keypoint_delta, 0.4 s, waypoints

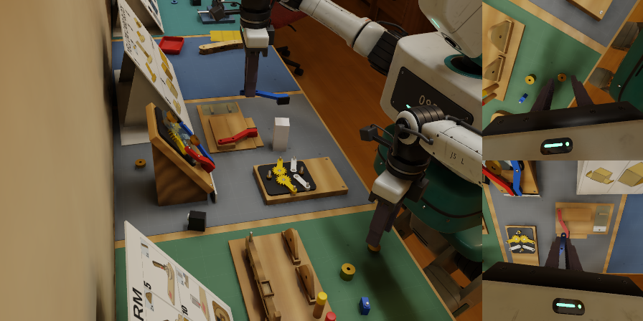R 45 535 924, 0 100 1, -11 -1 99, 13. L 306 644 574, 0 100 0, 66 1 75, 44. Base. Camera 700, 3 64 77, 100 -5 0

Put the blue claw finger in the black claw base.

R591515406501500511504501486 B500500500
